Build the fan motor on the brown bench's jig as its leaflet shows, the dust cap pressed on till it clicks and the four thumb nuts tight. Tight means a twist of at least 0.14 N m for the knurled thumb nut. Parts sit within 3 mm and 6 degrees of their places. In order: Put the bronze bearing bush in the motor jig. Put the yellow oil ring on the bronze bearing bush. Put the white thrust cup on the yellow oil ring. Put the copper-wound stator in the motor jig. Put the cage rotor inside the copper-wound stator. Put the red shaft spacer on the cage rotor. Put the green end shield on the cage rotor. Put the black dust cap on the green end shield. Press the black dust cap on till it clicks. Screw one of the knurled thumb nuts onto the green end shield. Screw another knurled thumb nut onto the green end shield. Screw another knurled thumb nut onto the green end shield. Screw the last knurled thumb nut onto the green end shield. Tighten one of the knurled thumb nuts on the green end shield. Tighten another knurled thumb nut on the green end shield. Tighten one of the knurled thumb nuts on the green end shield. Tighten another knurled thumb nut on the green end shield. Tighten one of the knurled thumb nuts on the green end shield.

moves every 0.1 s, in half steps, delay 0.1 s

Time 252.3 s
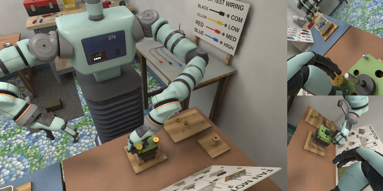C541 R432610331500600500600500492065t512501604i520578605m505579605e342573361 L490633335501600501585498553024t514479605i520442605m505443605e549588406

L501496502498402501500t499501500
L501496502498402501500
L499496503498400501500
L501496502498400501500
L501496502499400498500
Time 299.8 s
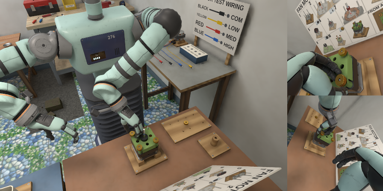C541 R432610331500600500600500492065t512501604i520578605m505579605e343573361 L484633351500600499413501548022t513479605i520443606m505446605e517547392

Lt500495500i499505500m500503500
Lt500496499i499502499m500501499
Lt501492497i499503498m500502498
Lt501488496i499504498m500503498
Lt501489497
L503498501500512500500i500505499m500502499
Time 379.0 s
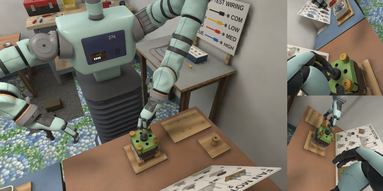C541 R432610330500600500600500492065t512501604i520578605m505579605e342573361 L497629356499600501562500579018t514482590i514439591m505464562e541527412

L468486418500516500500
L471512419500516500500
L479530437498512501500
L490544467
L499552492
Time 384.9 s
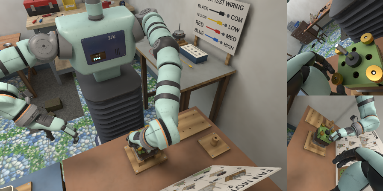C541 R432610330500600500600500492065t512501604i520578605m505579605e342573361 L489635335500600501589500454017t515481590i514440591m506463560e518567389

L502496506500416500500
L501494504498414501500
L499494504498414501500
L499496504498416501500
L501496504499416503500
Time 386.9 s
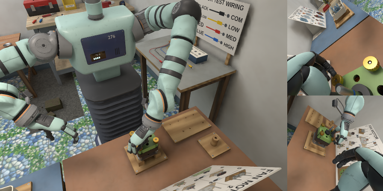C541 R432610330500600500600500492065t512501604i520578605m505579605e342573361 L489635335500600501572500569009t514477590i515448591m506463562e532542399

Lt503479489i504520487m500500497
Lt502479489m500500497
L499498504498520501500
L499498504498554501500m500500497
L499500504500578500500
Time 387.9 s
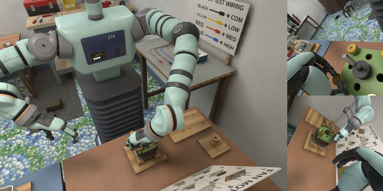C541 R432610330500600500600500492065t512501604i520578605m505579605e342573361 L489635335500600501600500492007t520475591i515448592m506463554e531560394

L503500503498566501500
L501500504498530501500
hold
hold
hold
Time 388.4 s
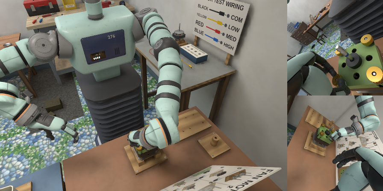C541 R432610331500600500600500492065t512501604i520578605m505579605e343573361 L489635336500600501586500449006t522474591i515447592m506462552e517569389

Lt497490495i502512493
L503500501t500500499i500501500
Lt500501500i500499500
Lt500502500i500498500
Lt499503501i500498500
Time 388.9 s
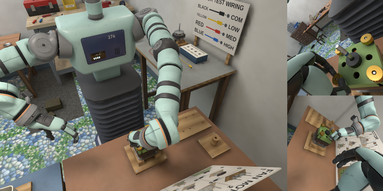C541 R432610331500600500600500492065t512501604i520578605m505579605e342573361 L489635335500600500586500449008t523474590i514446593m506462552e516570389

Lt499504500i500498499
Lt496507500i499495499m500501504
Lt494505500i499495499m500502506
L500496506t494503500m500502506
Lt495500500i500499500m500500505
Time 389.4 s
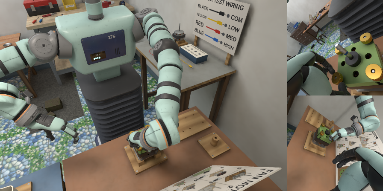C541 R432610330500600500600500492065t512501604i520578605m505579605e342573361 L490635335500600500586500449016t518481591i514440592m506464557e516570389

L502498506500482500500t497500500i500501500m500499504
L502498506500448500500m500499503
L501496504500424500500e579446525
L501494504498416501500m500500501
L501494504498414501500
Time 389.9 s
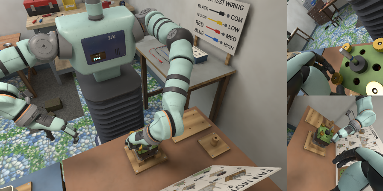C541 R432610331500600500600500492065t512501604i520578605m505579605e342573361 L490636335501600501599499489017t514481591i514440592m506463562e528562392

L499492504499414503500
L499496504499414503500
L501496504500416500500
L501496504500436500500
L501496502498470501500
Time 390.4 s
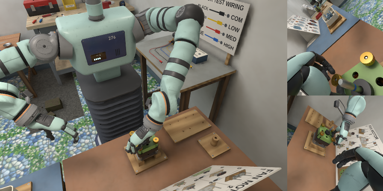C541 R432610331500600500600500492065t512501604i520578605m505579605e342574361 L489635335500600501578499563016t514481591i514441592m506463562e535546398

hold
L503498503
L503498503500500500500
Lt500495500i501505500
hold
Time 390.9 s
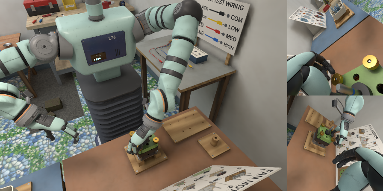C541 R432610330500600500600500492065t512501604i520578605m505579605e342574361 L490635335499600501572500569016t514481591i514441592m506463562e533543399

Li501505500
Lt500499500i500505500
Lt499503500i500505500
Lt500502499i500501499
Lt501493497i502507496m500500499
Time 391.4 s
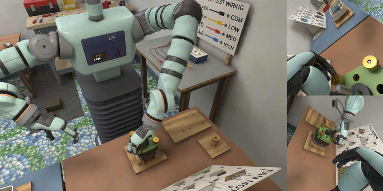C541 R432610330500600500600500492065t512501604i520578605m505579605e342574361 L490635335499600500572500569011t514478591i515447592m506463562e533543399

Lt502484493i503514491m500500497
Lt501487495i502512494
Lm500500497
Lm500500497
L499498504t502487494i503514492
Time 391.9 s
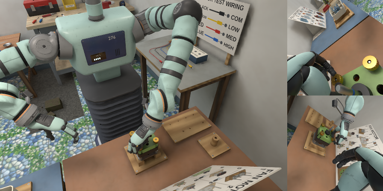C541 R432610330500600500600500492065t512501604i520578605m505579605e342574361 L490635335499600501572500569008t514476590i515448591m506463559e533543399

L499498504500520500500t502486494i503515492m500500497
L499498504500554500500t503484492i504517490
L500498506500576500500t502482490i504519488m500500498
L500498506500584500500t501480489i505520487m500500498
L500498506500586500500i505520486
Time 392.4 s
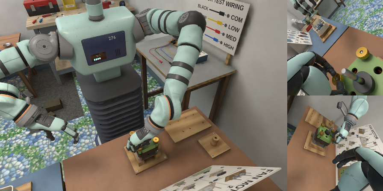C541 R432610330500600500600500492065t512501604i520578605m505579605e342574361 L490635335500600501592500540008t518476590i515447592m506463555e537551398

L500500506500586500500t497480489m500499498
L502500506498586501500i505521485
L503500503498586501500
L502500499500566500500
L501500497500530500500t496483489i505520486
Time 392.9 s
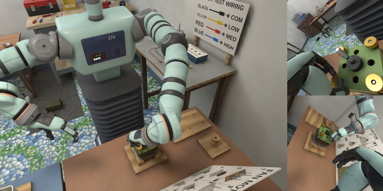C541 R432610331500600500600500492065t512501604i520578605m505579605e342574361 L489635336500600500590500455005t522472590i515447592m506462553e524566390

L502498499500508500500
L502498499
hold
hold
Lt497492495i502511494
Lt500500499i500501500
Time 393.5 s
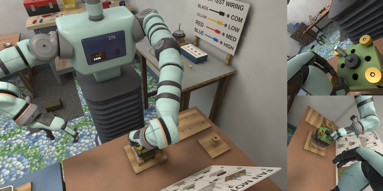C541 R432610331500600500600500492065t512501604i520578605m505579605e343574361 L489635336500600501586501449004t523471590i515448592m506462553e518569389

Lt500501500i500499500
Lt500502500i500498500
Lt499503501i500498500
Lt499504501i500498500
Lt496509500i499494499m500501503
Lt493508501i499493499m500500505
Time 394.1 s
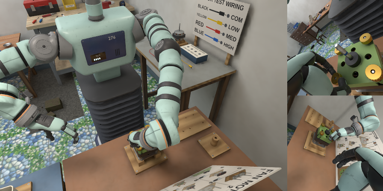C541 R432610330500600500600500492065t512501604i520578605m505579605e342574361 L489635335500600501586500449009t523474590i514444592m506462553e517570389

Lt493506500i499496499m500500505
Lt494502500i500499500m500500505
L500486506i500501500m500500504
L500464506t498500500m500501504
L502442506500492500500
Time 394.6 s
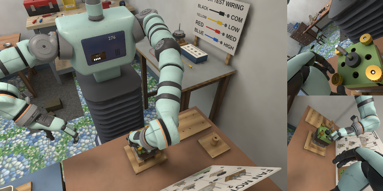C541 R432610330500600500600500492065t512501604i520578605m505579605e342574361 L490635335500600501586500449018t515482590i514439591m506463559e518569389

L505430507500476500500
L508440510500458500500e551432524
L513468512500442500500
L515490512501434502500
L514496510501432502500
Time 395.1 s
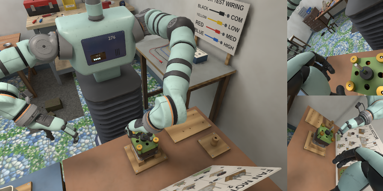C541 R432610331500600500600500492065t512501604i520578605m505579605e342574361 L491621336501600500597499477018t514482590i514439592m506464562e530552394

L513496508500430500500
L513498508498430501500
L512496510498432501500
L514496510500432500500
L513498508500432500500
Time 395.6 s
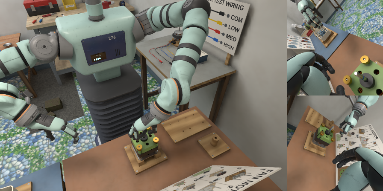C541 R432610330500600500600500492065t512501604i520578605m505579605e342574361 L495621338500600501591500542018t514482590i514439592m506464562e541540404

L513498508498432501500
L513498508500432500500
L512496509500432500500
L512496509499430498500
L513496508499430498500
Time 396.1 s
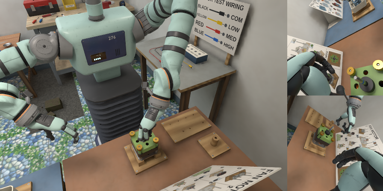C541 R432610330500600500600500492065t512501604i520578605m505579605e342574361 L498621339499600501546500589018t514482590i514439592m506464562e529524407

L513496506499434498500e418474496
L513498506499438498500e439488496
L513498508499438498500e445494494
L514500510499436498500e442498493
L512502509502436499500e446504492
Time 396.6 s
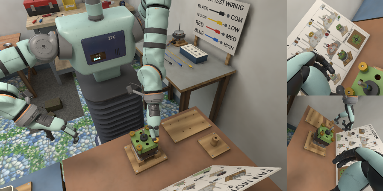C541 R432610331500600500600500492065t512501604i520578605m505579605e343574361 L502621341499600500490500600018t514482590i514439592m506464562e510517407

L507514508502440499500e464520483
L505530507500452500500e491532476
L504548505500474500500e523544468
L501554504e539552467
L501544502e539546473
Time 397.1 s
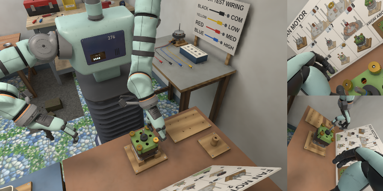C541 R432610330500600500600500492065t512501604i520578605m505579605e343574361 L505628342499600500440500580018t514482590i514439592m506464562e505523402

L501530502e530534483
L499512504
hold
L499496503
hold
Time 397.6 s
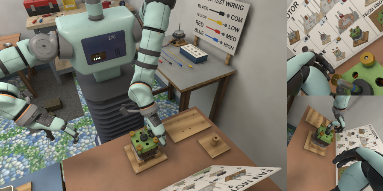C541 R432610330500600500600500492065t512501604i520578605m505579605e342573361 L505635342500600500440500580018t514482590i514439592m506464562e511530398

Lt500496500i500504500
Lt500495500i500505500
hold
Li500505500
Li500505500
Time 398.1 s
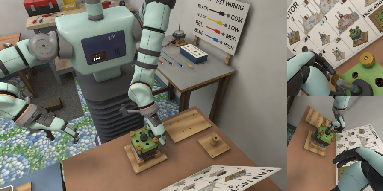C541 R432610330500600500600500492065t512501604i520578605m505579605e342574361 L505635342499600500440500580012t514478590i514444592m506464562e511530398

Li501505500
Lt500501499i500501499
Lt501492496i502509495m500500499
Lt502484492i503515490m500500497
Lt502480491i504519488
Lt502481491m500500497
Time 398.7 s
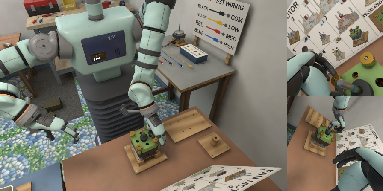C541 R432610330500600500600500492065t512501604i520578605m505579605e342574361 L505635342499600500440500580008t515476590i516447591m506464560e511530398

Lt503480490i503521487m500500497e512508498
L499498503500512500500e538514499
L499500503500544500500t503480489i504521486m500500497e592526507
L499500503500572500500e635544521
L499500503498582501500e628550530
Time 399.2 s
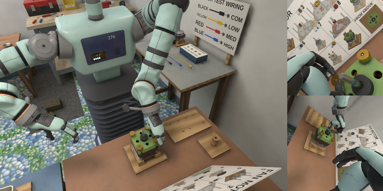C541 R432610330500600500600500492065t512501604i520578605m505579605e342573361 L505635342500600500460500591008t514475590i515447592m506463556e522532399

L501500502498584501500m500500498
L498500501500586500500
L498500501500586500500
L498500501501586502500m500499499
L499500503500574500500
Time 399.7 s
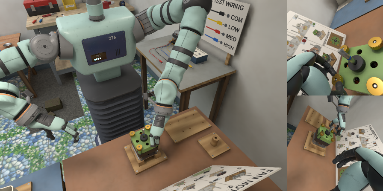C541 R432610331500600500600500492065t512501604i520578605m505579605e342574361 L505635342500600500530500595008t516475590i515447592m506463554e541537406

L499500503500542500500
hold
hold
hold
Lt499486493i503515491
Lt500497499i501504499
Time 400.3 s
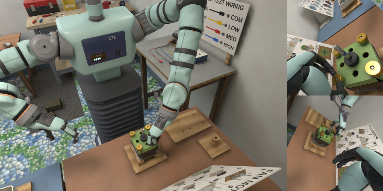C541 R432610331500600500600500492065t512501604i520578605m505579605e342574361 L505635342500600501561500579008t517475590i515447592m506463553e537535404

Lt500501500i500499500
Lt500502500i499498500
L499498504t500503500
Lt499503500i499498500
Lt499505500i499494499m500501502
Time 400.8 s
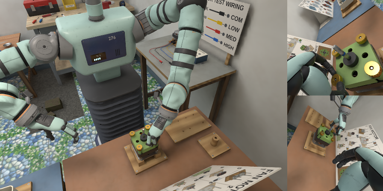C541 R432610330500600500600500492065t512501604i520578605m505579605e342574361 L504635342500600501561500579011t517477590i515445592m506463553e537535404

Lt498502500i499495499m500500505
Lt498501500i500497499m500501506
Lm500500505
L501498502500490500500m500500504
L501498502500458500500t499500500m500500503
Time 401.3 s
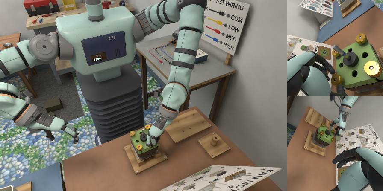C541 R432610330500600500600500492065t512501604i520578605m505579605e342574361 L505635342500600501561500579016t515481590i514441591m506464559e537535404

L501498502498428501500e531516510
L501496504498418501500
L501496504497416499500
L499498504499414498500
L499496503500416500500e445496471
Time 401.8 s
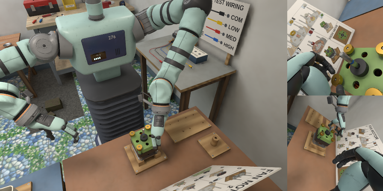C541 R432610331500600500600500492065t512501604i520578605m505579605e342574361 L505635342499600500503500600016t514481590i514441591m506464562e541539405

L499498503500416500500
L499496503499426498500
L499494503499458498500
L501496504
hold
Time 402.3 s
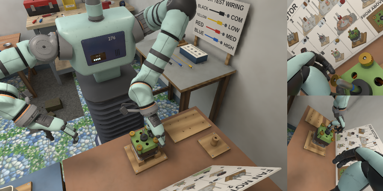C541 R432610330500600500600500492065t512501604i520578605m505579605e342574361 L505635342499600500441500581016t514481590i514441591m506464562e528537399

hold
hold
hold
L498498501
hold
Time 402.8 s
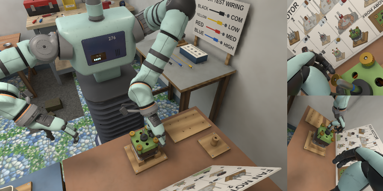C541 R432610330500600500600500492065t512501604i520578605m505579605e342574361 L505635342499600500441500580016t514481590i514441591m506464562e527537399

hold
Lt500499500i500501500
Lt500495500i500505500
hold
Li500505500
Li500505500
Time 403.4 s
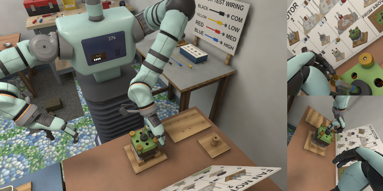C541 R432610330500600500600500492065t512501604i520578605m505579605e342574361 L505635342499600500441500580011t514478590i514444591m506464562e527537399

Lt500503500i501505500
Lt500498498i501504498
Lt501488495i502511494m500500498
Lt502480491i504517488m500500497
L502494506t502481491i504518488
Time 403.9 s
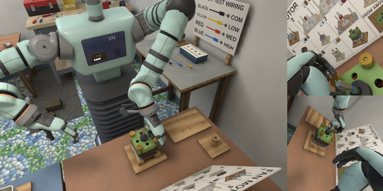C541 R432610330500600500600500492065t512501604i520578605m505579605e342574361 L505635342499600500441500580009t514477590i515448591m506464562e527537399

L502492506t503479489i505521486m500500497
L504492505500524500500m500500497
L504494505500560500500e552504520
L504494505500580500500m500500497
L501494504500584500500
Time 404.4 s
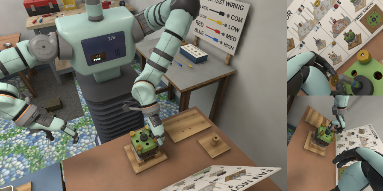C541 R432610330500600500600500492065t512501604i520578605m505579605e342574361 L505635342500600500459500591008t517476591i515448592m506463557e533537401

L501496504498586501500e546504526
L499496504498586501500t496480488m500500498
L501496504500586500500
L503494503500586500500
L506494504498560501500t493482488i505521484m500499499
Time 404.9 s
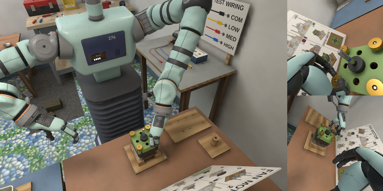C541 R432610330500600500600500492065t512501604i520578605m505579605e342574361 L504635342500600501538499593005t522473590i515448592m506463554e541536406

L510496505500524500500t494483488i505522484
Lt498491496i504520486
L514496510t501495501i504519487
Lt501498503i504519487
Lt500502505i503515490m500500501
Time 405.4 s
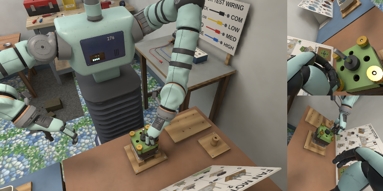C541 R431610330500600500600500492065t512501604i520578605m505579605e342574361 L503634341500600501561499579000t516455580i516453591m506462553e536534404

Lt499513509i501503496m500501505
Lt498523509i499490499m499499506
Lt498525508i498487499m499501508
Lt498519505i498488499m500500505
Lt499515504i498491499m500501504
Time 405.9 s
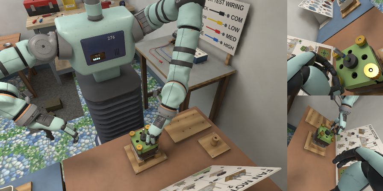C541 R432610331500600500600500492065t512501604i520578605m505579605e343574361 L505634343500600501561499579003t515469588i515445591m505463559e536534405

Lt499508501i499497500
Lt500503500i500501500
L497496503498476501500t500500499
L499496503498444501500i500502500
L502498506500428500500e538528510
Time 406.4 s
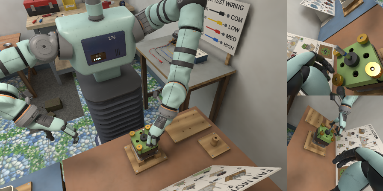C541 R432610330500600500600500492065t512501604i520578605m505579605e342574361 L505635342500600501559499581019t514483591i514438591m505464563e538535405

L502498506500422500500
L501498502497422499500e493514488
L500498500497422499500
L496500501499422498500
L499502503499424498500
